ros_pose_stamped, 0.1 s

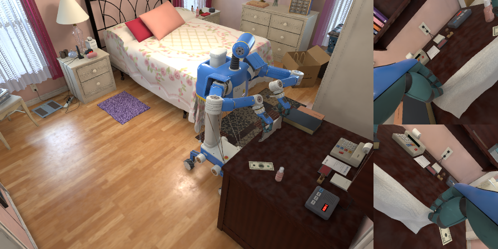R 471 -162 993, 1 0 -100, 100 -1 1, 0, tips 16 41 122, 22 56 124, 4 56 124. L 471 53 992, 1 0 -100, -100 0 -1, 0, tips 16 -42 123, 21 -55 125, 4 -54 124. Base. Camera 1011 -1387 2121, -55 51 -66, 69 72 -2
right_pose: {position: {x: 0.4708, y: -0.1624, z: 0.9926}, orientation: {x: 0.710, y: 0.704, z: 0.004, w: 0.001}}
right_gripper: {position: 0.0000}
right_thumb: {thumb_x: 0.0162, thumb_y: 0.0410, thumb_z: 0.1221}
right_index: {index_x: 0.0215, index_y: 0.0555, index_z: 0.1243}
right_middle: {middle_x: 0.0039, middle_y: 0.0564, middle_z: 0.1240}
left_pose: {position: {x: 0.4709, y: 0.0535, z: 0.9915}, orientation: {x: -0.706, y: 0.709, z: -0.003, w: 0.003}}
left_gripper: {position: 0.0000}
left_thumb: {thumb_x: 0.0157, thumb_y: -0.0419, thumb_z: 0.1228}
left_index: {index_x: 0.0206, index_y: -0.0553, index_z: 0.1249}
left_middle: {middle_x: 0.0042, middle_y: -0.0535, middle_z: 0.1239}
base: {forward: 0.0000, left: 0.0000, turn_left: 0.000}

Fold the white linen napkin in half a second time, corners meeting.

right_pose: {position: {x: 0.4617, y: -0.1617, z: 0.9912}, orientation: {x: 0.710, y: 0.704, z: 0.002, w: -0.001}}
right_gripper: {position: 0.0003}
right_thumb: {thumb_x: 0.0168, thumb_y: 0.0495, thumb_z: 0.1188}
right_index: {index_x: 0.0209, index_y: 0.0489, index_z: 0.1218}
right_middle: {middle_x: 0.0039, middle_y: 0.0538, middle_z: 0.1230}
left_pose: {position: {x: 0.4625, y: 0.0549, z: 0.9913}, orientation: {x: -0.706, y: 0.709, z: -0.001, w: 0.000}}
left_thumb: {thumb_x: 0.0168, thumb_y: -0.0528, thumb_z: 0.1186}
left_index: {index_x: 0.0200, index_y: -0.0471, index_z: 0.1216}
left_middle: {middle_x: 0.0043, middle_y: -0.0516, middle_z: 0.1230}
base: {forward: 0.0000, left: 0.0001, turn_left: 0.000}
